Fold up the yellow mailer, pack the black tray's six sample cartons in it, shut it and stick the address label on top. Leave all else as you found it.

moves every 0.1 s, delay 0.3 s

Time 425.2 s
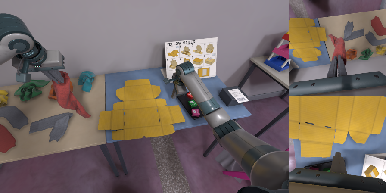C546 R547668407497597523487477596000e586629319 L410592366484588545403494477005e358560287

L492467510508501504500
L496483505
L498492502502500501500
hold
hold
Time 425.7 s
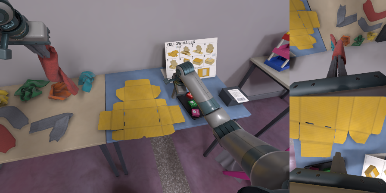C546 R547668407497597523487477596000e586629319 L404571373477578558403489476005e357550286

hold
hold
hold
hold
hold
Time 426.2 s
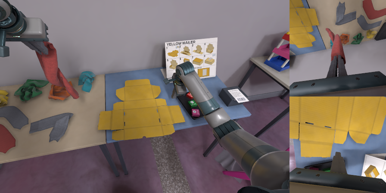C546 R547668407497597523487477596000e586629318 L404569374476577559404489476005e357549286

hold
hold
hold
hold
hold
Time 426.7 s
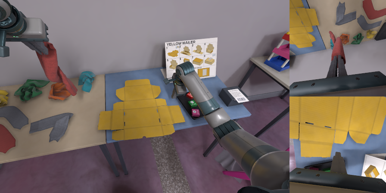C546 R547668406497597523487477596000e586629318 L404569374476577559404489476005e357549286

hold
hold
hold
hold
hold
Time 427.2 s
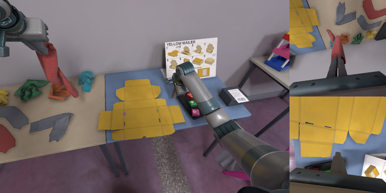C546 R547668406497597523487477596000e586629318 L404569374477577559404489476005e357549286

hold
hold
hold
hold
hold
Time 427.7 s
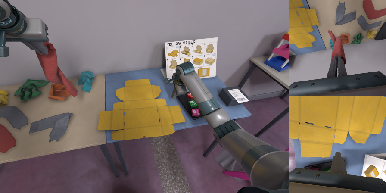C546 R547668407497597523487477596000e586629318 L404569374476577559404489476005e357549286

hold
hold
hold
hold
hold
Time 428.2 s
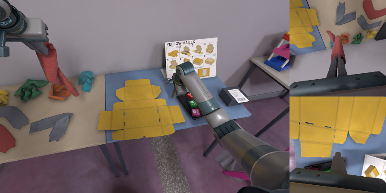C546 R547668407497597523487477596000e586629318 L404569374476577559404489476005e357549286

hold
L494500500499502503500
L486502503498505506500
L471505507496511511500
L458508511494516515500
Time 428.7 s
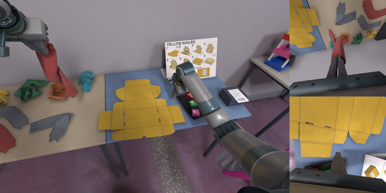C546 R547668407497597523487477596000e586629318 L404569374476577559404489476005e357549286

L444511514491521520500
L436512516490524523500
L432513517490526525500e487498479
L431513517490527526500e488498480
L431514517490526525500e490501483
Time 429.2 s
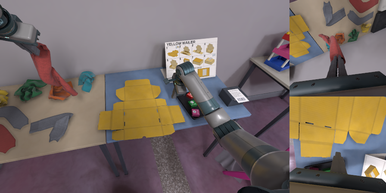C546 R547668407497597523487477596000e586629318 L390572378473578557404471495005e353550280

Re498497501 L432515516490524524500e493502487
L435520513491521522500
L438523510491518519500
L441526509491516517500
L442529508491515516500
